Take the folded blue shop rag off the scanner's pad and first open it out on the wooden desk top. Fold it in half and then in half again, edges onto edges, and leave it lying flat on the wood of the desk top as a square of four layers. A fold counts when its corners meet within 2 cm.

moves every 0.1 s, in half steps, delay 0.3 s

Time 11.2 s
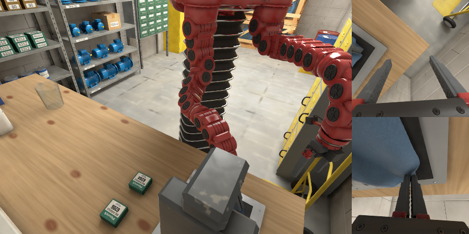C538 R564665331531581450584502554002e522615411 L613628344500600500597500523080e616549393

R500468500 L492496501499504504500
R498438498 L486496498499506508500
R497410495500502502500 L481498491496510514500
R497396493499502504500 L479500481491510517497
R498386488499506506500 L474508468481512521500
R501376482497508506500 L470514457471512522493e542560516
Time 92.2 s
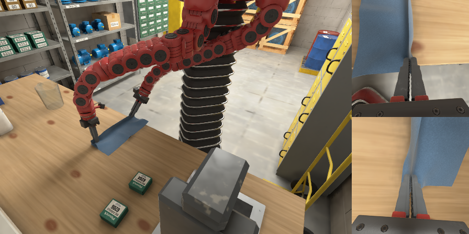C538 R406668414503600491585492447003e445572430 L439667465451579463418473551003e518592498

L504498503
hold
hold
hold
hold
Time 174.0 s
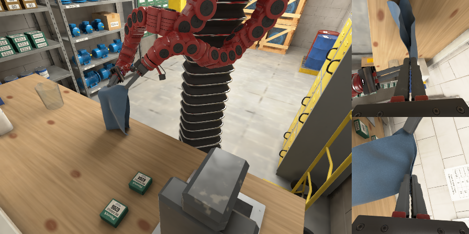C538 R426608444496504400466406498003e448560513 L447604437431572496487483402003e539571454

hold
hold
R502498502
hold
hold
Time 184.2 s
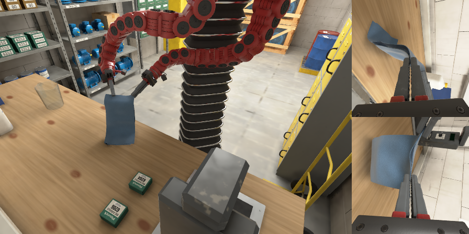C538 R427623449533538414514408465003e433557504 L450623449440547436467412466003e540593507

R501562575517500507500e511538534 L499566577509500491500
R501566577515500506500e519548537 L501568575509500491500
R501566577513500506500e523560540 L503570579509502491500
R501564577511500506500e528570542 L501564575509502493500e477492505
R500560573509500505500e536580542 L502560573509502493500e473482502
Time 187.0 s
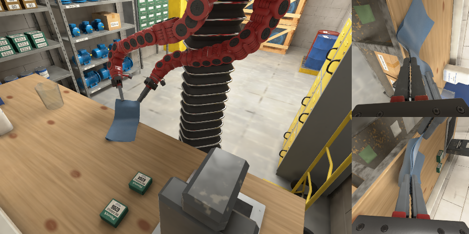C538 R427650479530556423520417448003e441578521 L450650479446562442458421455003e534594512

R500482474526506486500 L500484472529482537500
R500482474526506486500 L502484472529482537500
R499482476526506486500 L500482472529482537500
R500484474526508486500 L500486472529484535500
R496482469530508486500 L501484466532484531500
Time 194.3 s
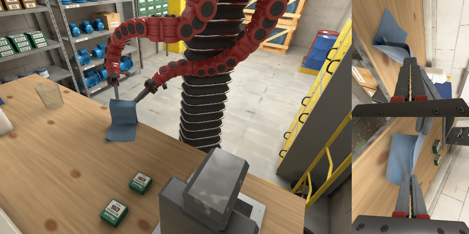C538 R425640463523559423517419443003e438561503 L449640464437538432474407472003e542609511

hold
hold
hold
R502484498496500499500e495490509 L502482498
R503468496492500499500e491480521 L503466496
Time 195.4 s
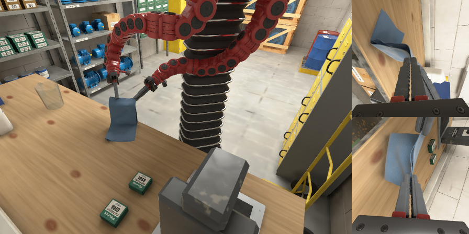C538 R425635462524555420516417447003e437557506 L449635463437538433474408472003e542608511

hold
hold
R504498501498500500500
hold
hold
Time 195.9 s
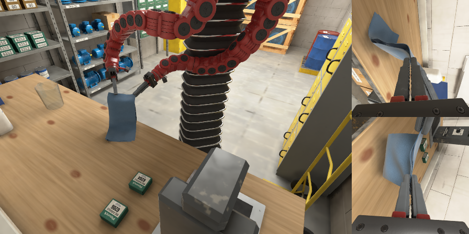C538 R425628461525550417515414452003e437554508 L449628461437538432474407472003e542606511

hold
hold
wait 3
Le500506488
hold
L502498500e499508480
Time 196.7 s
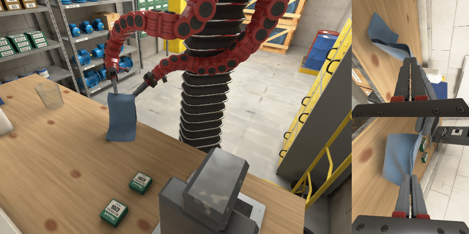C538 R425628461525550417514413453003e437555508 L449628461437538432474407472003e542606511

R502498502 L501496504e498504484
R502502516504502501500 L500502516
R501506533508504503500 L501506533
R502508545512504504500 L502510545
R501508549514504504500 L501510547498502500500
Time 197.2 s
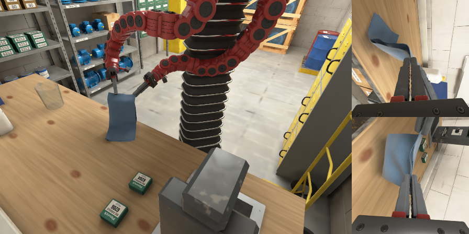C538 R425629461525550417514413452003e437555508 L449628461437538432475407472003e542607509

R503506537 L501508536
hold
R503502508 L501500508500500500500
hold
R502498500
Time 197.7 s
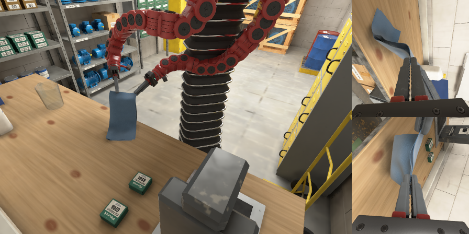C538 R425630468522555420515417447003e439554510 L449630468436537433474407473003e542607512

hold
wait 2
L502500500
R502508500e498510502 L502510500e498510500
R502524500e498526502 L502526500e498526500
R502544500e498546502 L504544501e498544500
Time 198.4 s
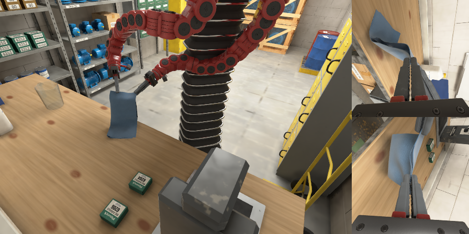C538 R425630469522556420515417446003e439554511 L449630469436537433474407473003e542607513

R502556500e500558500 L502554500e498554500
R502556500e500560498 L502556500e498558500
R502544500e500550498 L502544500e498548500
hold
hold
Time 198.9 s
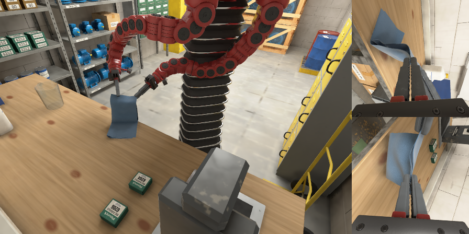C538 R425637469522556420515417446003e439559511 L449637469436537432474407473003e542612513

L502502500
hold
hold
hold
hold
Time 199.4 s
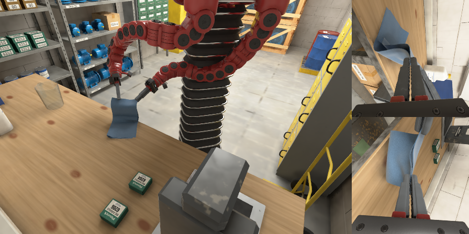C538 R425641469522556420515417446003e439565511 L449642469436537433474407473003e542619513

hold
R503500492501500494500 L503500492511498508500
R504502484504498488500 L504502484522494517500
R505504479505498482500 L505502479531490525500
R504504474505496479500e473512478 L504504474536488529500
R504504472505496479500e473516480 L504504472538488530500
R504504470507496479500e471508478 L504504472538488528500
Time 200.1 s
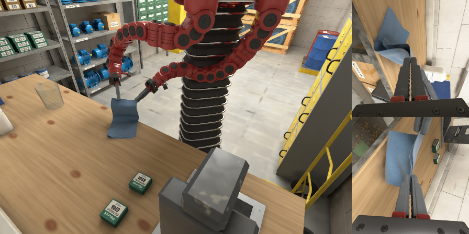C538 R425642468524556421512417445003e438565510 L449642468436539434478408467003e543619512

R505506466517498482500 L503506468541490524500
R503508462526498488500e479470447 L501508462544492518500
R502510456535500493500e488450428 L501508454547496513500
R501510452543500498500e494440414 L501510450549498507500
R501514450548500501500e502440401 L501510450550500503500
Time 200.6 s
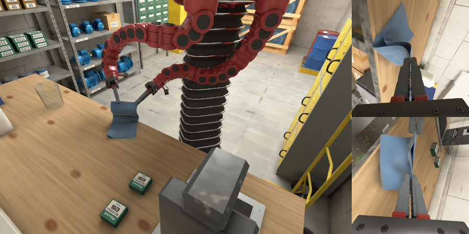C538 R426643462533556424502419441003e434567506 L449644463434543439497417444003e544620508

R501512448550500501500e503446395 L501512450550500501500
R501514452550498501500e508454390 L498514455550502501500
R498516455550500501500e511470384 L498516457550502503500
R502520458550500501500e515480379 L500516460550502503500
R502522460550500501500e523492370 L500518460552502501500
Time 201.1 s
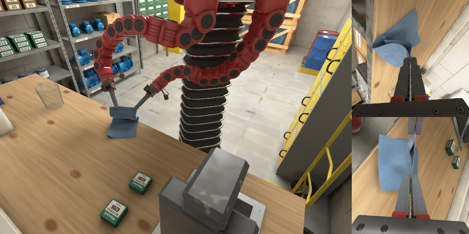C538 R425646453535574443501439421003e432557491 L449646453433558454501439421003e543616498

R502520460550500503500e525500366 L501520462552500501500
R499520462552500503500e522510362 L501522464552502501500
R499522464552500503500 L503526466550502501500
R501526466552500501500e513522370 L501524466550502501500
R499528467552500501500 L501524468550502501500
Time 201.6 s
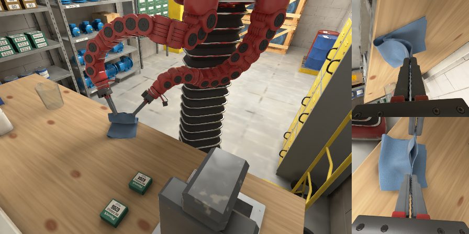C538 R425650445535589469501467406003e435553469 L448650446432569475502467406003e541612483

R498528469550500501500 L501526468550500501500
R498528469548500503500 L502528470550500501500
R502528470544498502500 L502524472546500501500
R504518474532498503500 L507518481535500499500
L508508487520500499500
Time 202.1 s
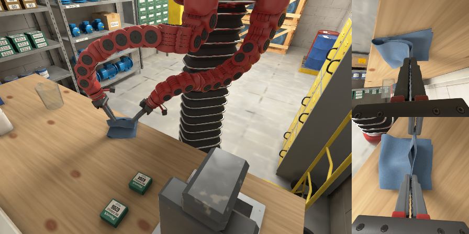C538 R424656438535594503501503400003e439559441 L447656438431572500502502400003e539606461

R507504495
R504498503502500500500
hold
hold
hold
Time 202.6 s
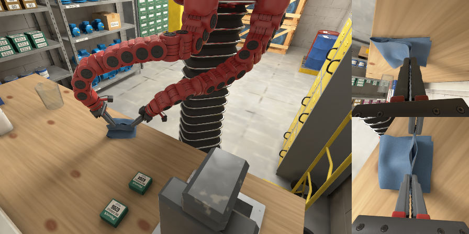C538 R425659435534593517502517402003e442566432 L448658435431572511501517401003e540602450

hold
R498502498504500501500 L498504500504502501500
R499506492508500501500 L499512494508500499500
R498510486510500499500 L502520488510502499500
R503514482512500500500e501546482 L507526481512500498500
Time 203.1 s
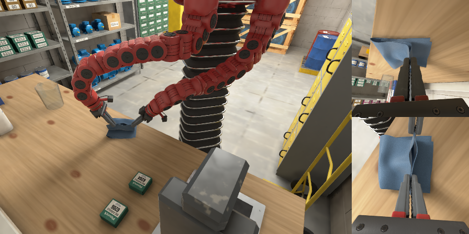C538 R425659435534593517502517402003e442566431 L448659435432572512501517401003e540601450

R503514480510500499500e498546488 L507526481510500497500
R505514482508500499540e495540493 L505516480508498499540
R504510488506502501540e499534496 L502504486504498501540
R505502495502502500540 L503496492502498500540e479480503
R507490497502502500540e497496493 L503486496500498500540e483486504
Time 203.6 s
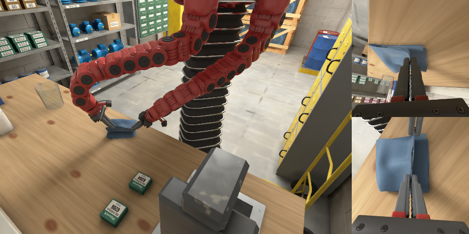C538 R424661432534591523502524403003e442572429 L448664433432571518500524403003e537596442

R505476495500500500500e491470491 L501474496500498500530e489492505
R503462492e483446490 L501460494e499502506
R501450492e483436491 L501448492500500500500e507504505
R501440490 L505444491e510500503
R501438492 L505442491e507494497
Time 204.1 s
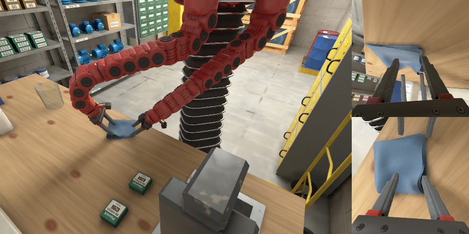C538 R425660429534591525501526404048e441571427 L448662430431570518502526403048e534594442

R501442490 L505448491
R501454492 L503454492
R501468494 L503470496
hold
R502492502
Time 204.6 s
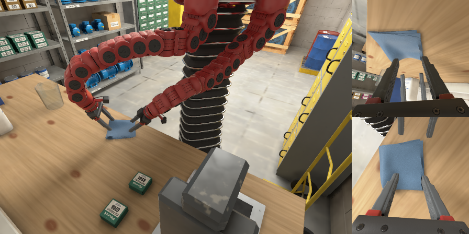C538 R425651427534591525501526403048e440560425 L448653428432571518502526403048e536594443

hold
hold
hold
L502496502
R503496507 L501494504
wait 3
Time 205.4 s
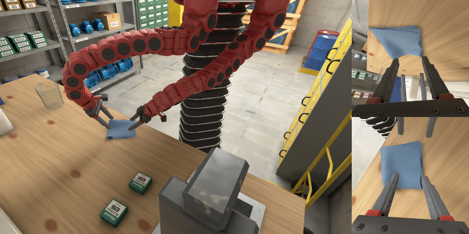C538 R424648427534591525501526403048e439557425 L448650427432571518501526403048e536593442

hold
R499508508492496503497 L513504506496490501503
R498518514485490508500 L525506512491482505500
R497526520476486511500 L538512520487472506506
R501530522472484512497e495474546 L543510526484468510500
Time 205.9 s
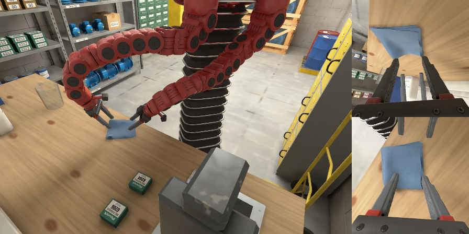C538 R425648427534591525501526403048e439557425 L448650427431571518501526403048e536593442

R501530520472482512495e501484547 L546514531482464512500e588580563
R503534519472482510500e508500546 L548514533482464514500e587570557
R502534514476484511500e508508542 L548514533482462514505e583560556
R500534512478486509500e509516536 L548514533482464514500
R504534513483490508500e508522529 L546514535482464514503
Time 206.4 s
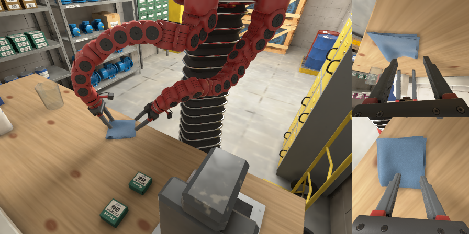C538 R424654431527595514509512401040e438552432 L455653430427569499519518404054e548607451

R503534510487492506500e507526519 L546512533480464513500
R503532508491496505497e509530509 L544512533480462513500
R501530504e510534497 L546510531480462513500
R502528502e511536492 L546512529482460514505
R502526500e512536488 L547510527480460513500
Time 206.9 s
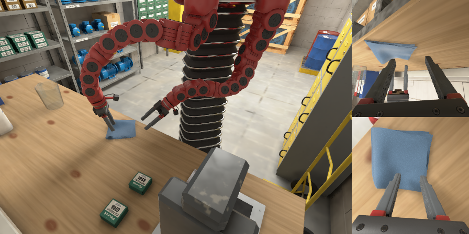C538 R424661433521598504517501401040e440555439 L464656436426561470543508410062e564619464

R502526502e510536489 L549512527480460513503
R500524502 L551512526480460511500
R499520504 L543508524482466510500
hold
L515498510
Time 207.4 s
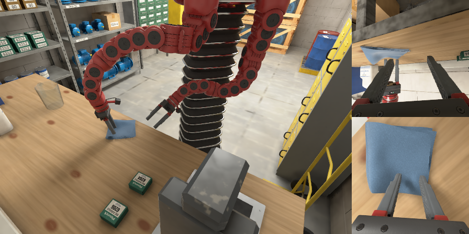C538 R424666433520598503517500401037e442560438 L472659440432552448561502421070e568627476

hold
hold
hold
hold
hold
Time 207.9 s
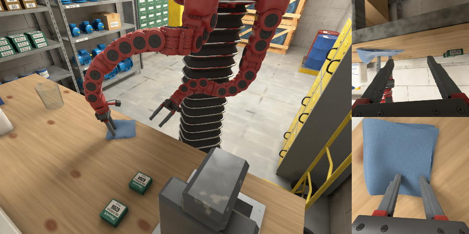C538 R424669433520598503517500401037e442563437 L476660442437546437570500429070e570631486

hold
R500496502
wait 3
R502498502
R504502503
R504506503500498498500
R504508503
R504508503502500498500
R504508503500508500500
R504506503500518502500
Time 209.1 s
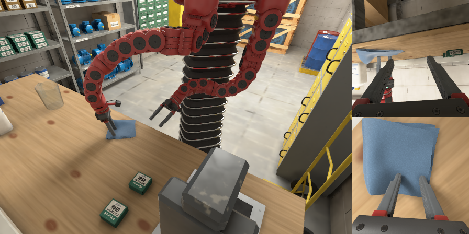C538 R424669433520598503517500401037e442564437 L477660442437546437571500429070e570631486

R502504500500530502500
R498504498502540502500
R496502497502548502500
R494502497502550502500
R494504497502552502500
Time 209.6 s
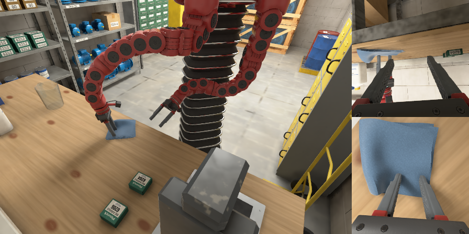C538 R424670432520598502511499401037e442565437 L477660442437546437571500429070e569631486

R494504497501552504500
R492502497501552504500
R493502495501552504500
R493502495502552502500
R493502495502552502500
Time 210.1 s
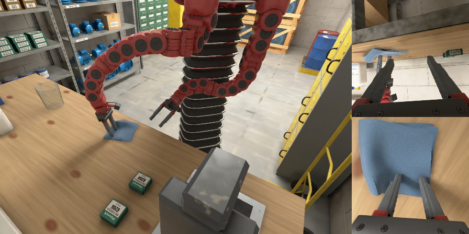C538 R423670431519598496480500402037e444565439 L477660442437546437571500429070e569631486

R493502495504552503500
R494502497503552505500
R494502497505552507500
R496504497509552509500
R496504499512552512500
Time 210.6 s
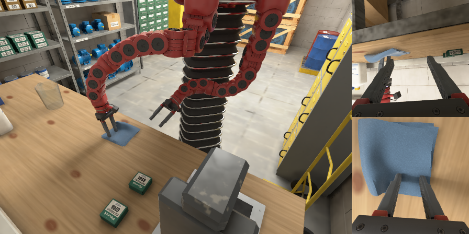C538 R422670430515598491449500414037e446566440 L477660442437546437571500429070e569631486

R500504502514552512500
R502502502517552510500
R504502503517552510500
R502502502517550510500
R504502503517550509500
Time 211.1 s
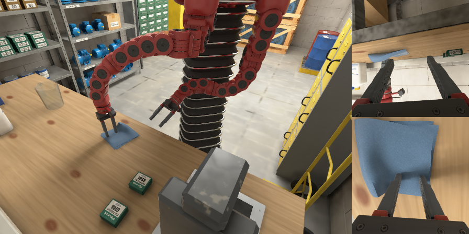C538 R421670429507599492424500435037e451566438 L477660442437546437571500429070e569631486

R507502507519550509500
R509500509519552507500
R512500512521552505500
R512500514524554503500
R516500516524552501500
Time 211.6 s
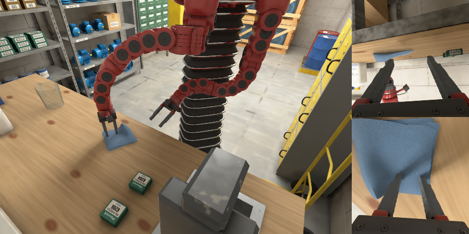C538 R421670429499600502407500462037e453563434 L477660442437546437571500429070e569631486

R518500515524552501500
R522502517524552499500
R523502520524552499500
R527502520523552497500
R529502524523552497500
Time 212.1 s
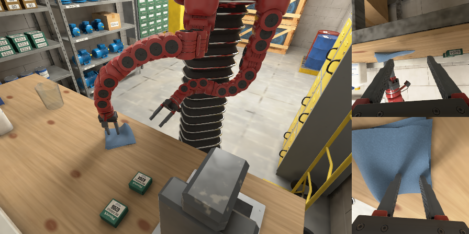C538 R423670431500599516400501495037e458566426 L477660442437546437571500429070e569631486

R534502527519552495500
R536502529517550492500
R538502534515552492500
R543502537513552492500
R545502539513552492500
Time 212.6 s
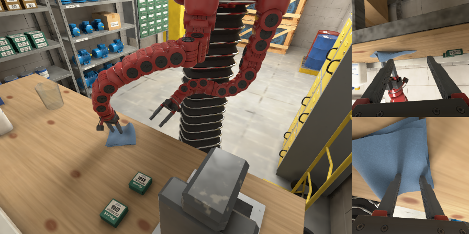C538 R428669434508595529404500528037e460573421 L477660442437546437571500429070e569631486

R549502541511550492500
R545502541511546492500
R539502536507538491500
R529502526505526493500
hold
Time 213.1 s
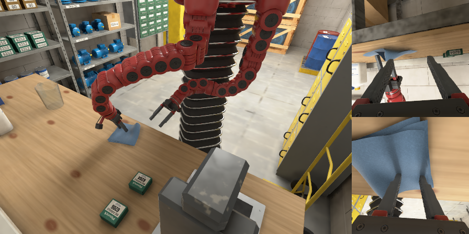C538 R435669440522592532418500557037e459576424 L477660442437546437571500429070e569631486

hold
R505502505
hold
hold
R513502496500506498500 L508502499500498502500
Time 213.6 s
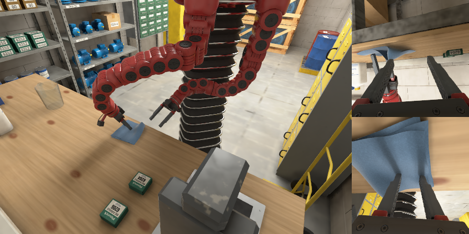C538 R440669444531590531429500570037e458577427 L477660442437546437571500429070e569631486

R524502489503510496500 L515506494
R539502481503516494500 L522510491497498504500
R550502475505518493500 L526512490497496504500
R557502470505520493500 L528514490
R559502468505522493500 L526514490498496502500
R554502473503520492500 L526514490496498501500
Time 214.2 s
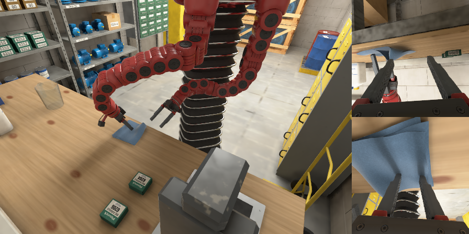C538 R442669444533589531432500573037e458577426 L478660442437545437571500430070e571632486

R545500480503516492500 L524512489495498503500
R530492488e499490494 L525512492495496503500
R517484496501502496493e492480497 L523510491
R501484506501488496500 L525512492497496504500
R490486515501476496500 L523512491
